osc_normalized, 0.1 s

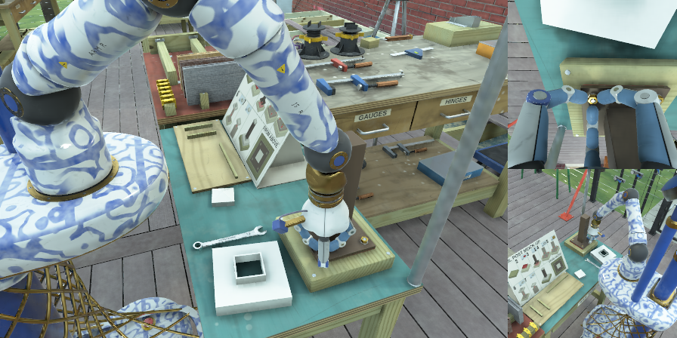R 496 -206 812, 9 1 -100, 48 87 5, 17, tips 0 -16 133, 14 8 132, -14 8 132. Base. Camera 224 -611 1349, 25 78 -57, 95 -31 -2

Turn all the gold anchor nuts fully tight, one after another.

[0.000, 0.000, 0.000, 0.000, 0.000, 0.000, 0.72, 0.000, 0.000, 0.000, 0.000, 0.000, 0.000, 0.000, 0.000, 0.000, 0.000, 0.000, 0.000]
